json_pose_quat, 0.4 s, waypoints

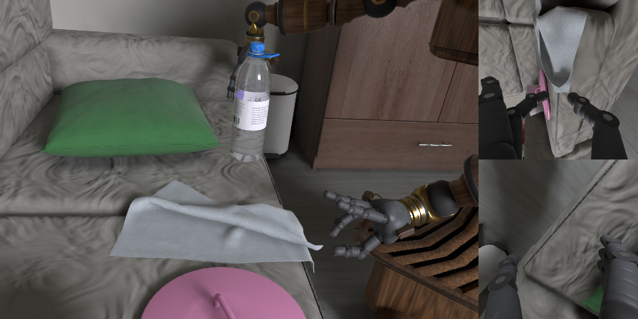R 671 17 100, 0 0 -100, 0 100 0, 126, tips 0 -75 145, 23 74 147, 0 74 147, -23 74 147. L 144 414 17, 54 78 -32, -25 -21 -94, 29, tips 0 24 145, 23 -95 135, 0 -22 146, -23 -100 132. Camera -64 1067 514, 52 -72 -46, -78 -61 9
{"right": {"position": [0.671, 0.017, 0.100], "rotation": [0.000, 0.000, -1.000, 0.000], "gripper": 0.126, "thumb": [0.000, -0.075, 0.145], "index": [0.023, 0.074, 0.147], "middle": [0.000, 0.074, 0.147], "ring": [-0.023, 0.074, 0.147]}, "left": {"position": [0.144, 0.414, 0.017], "rotation": [0.565, -0.762, 0.279, -0.150], "gripper": 0.029, "thumb": [0.000, 0.024, 0.145], "index": [0.023, -0.095, 0.135], "middle": [0.000, -0.022, 0.146], "ring": [-0.023, -0.100, 0.132]}}

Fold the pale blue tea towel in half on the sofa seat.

{"left": {"position": [0.162, 0.437, 0.095], "rotation": [0.563, -0.811, 0.095, -0.126], "index": [0.023, -0.099, 0.132], "middle": [0.000, -0.023, 0.146], "ring": [-0.023, -0.103, 0.128]}}
